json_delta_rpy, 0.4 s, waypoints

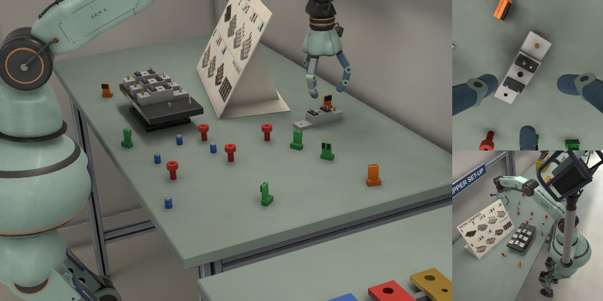R 642 -148 98, 0 0 -100, 7 -100 0, 66, tips 0 -41 147, 35 21 146, -36 21 146. Base. Camera -180 -1578 724, 33 84 -43, 92 -39 -6

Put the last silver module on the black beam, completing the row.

{"arm": {"position": {"x": -1.0, "y": -1.0, "z": -49.4}, "rotation": {"roll": 0.0, "pitch": -0.1, "yaw": 0.0}, "grip": 0.47, "thumb": {"thumb_x": 0.0, "thumb_y": -0.6, "thumb_z": 0.0}, "index": {"index_x": 0.3, "index_y": 0.1, "index_z": 0.0}, "middle": {"middle_x": -0.3, "middle_y": 0.1, "middle_z": 0.0}}, "base": {"forward": -0.1, "left": -0.2, "turn_left": 0.0}}
